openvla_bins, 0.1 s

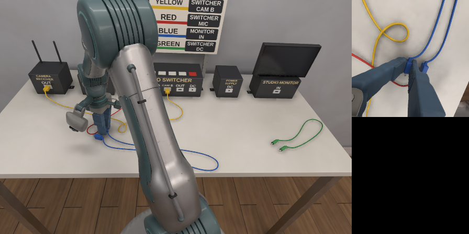R -288 55 837, -8 78 62, -26 58 -77, 11. Base. Camera 637, 5 -73 -68

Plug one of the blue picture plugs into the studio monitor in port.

128 125 125 128 128 128 0 128 128 128
